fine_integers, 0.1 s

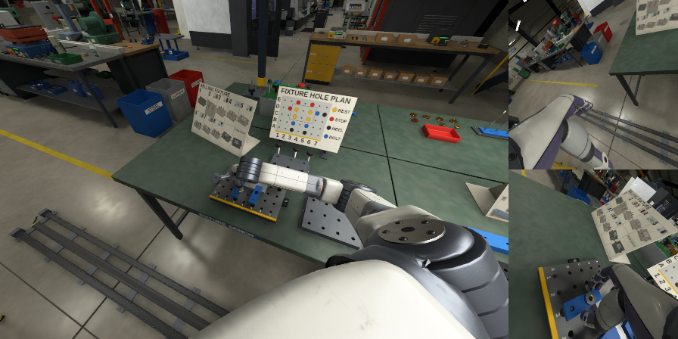R 541 -185 938, 2 2 -100, 98 -18 1, 45, tips 15 16 124, 24 75 126, 6 79 124, -10 41 62, -22 39 57. L 412 464 1216, 0 0 -100, -100 0 0, 96, tips 15 12 123, 21 -106 124, 4 -106 125, -13 -107 122, -28 -104 102. Base. Head -28 47. Camera 121 -37 1496, 61 -32 -73, -47 -88 0
54073,-18476,93840,-24086,-20088,-433,4536,1506,1638,12410,2418,7455,12551,623,7893,12418,-1014,4069,6192,-2168,3919,5703,41199,46393,121588,22210,-22218,0,9600,1500,1197,12309,2111,-10565,12424,398,-10619,12530,-1256,-10691,12154,-2816,-10436,10223,0,0,0,-4850,8126

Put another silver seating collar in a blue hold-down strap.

54086,-18486,93848,-24087,-20089,-439,4151,1477,1903,12412,2421,7414,12552,623,7651,12525,-993,4047,6566,-2068,3919,5903,41226,46399,121616,22206,-22223,-1,9600,1501,1195,12310,2112,-10563,12425,398,-10616,12531,-1256,-10692,12153,-2816,-10435,10223,13,5,-2,-4843,8125
